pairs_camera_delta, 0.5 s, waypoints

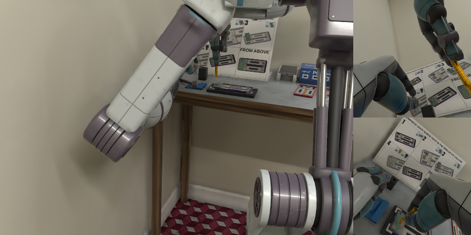R 156 -219 1413, 3 91 42, 31 -41 86, 0, tips 24 46 153, 26 69 155, 9 56 79. L 73 -219 1520, 43 5 90, 1 100 -6, 0, tips 22 -45 154, 25 -71 155, 9 -54 93. Base. Camera 1254, 3 -93 -37

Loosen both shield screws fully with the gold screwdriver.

R: position x=+2 y=+0 z=+1 rotation rx=+1.5 ry=-43.1 rz=-16.3 thumb thumb_x=+4 thumb_y=+19 thumb_z=-7 index index_x=+1 index_y=-19 index_z=-7 middle middle_x=+0 middle_y=+0 middle_z=+1 | L: position x=+0 y=+1 z=+0 rotation rx=+0.0 ry=-0.1 rz=+0.0 grip=+1 thumb thumb_x=+0 thumb_y=+0 thumb_z=+0 index index_x=+0 index_y=+0 index_z=+1 middle middle_x=+0 middle_y=-1 middle_z=+0 | base forward=+0 left=+0 turn_left=+0.0
